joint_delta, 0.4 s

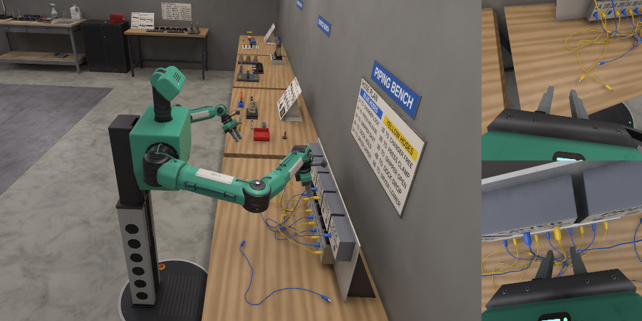R joints 86 20 -86 81 72 -84 61, 715 -59 261, 28 0 -96, -1 -100 0, 33. L joints -45 50 55 121 86 -71 -30, 382 554 217, 56 -27 -79, -44 -90 0, 33. Torso joints 733. Base. Camera 387 -1402 1184, 1 87 -50, 100 1 3

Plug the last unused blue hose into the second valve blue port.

R488630485670469492618500 L500501501500500499502500 T499 B500500500
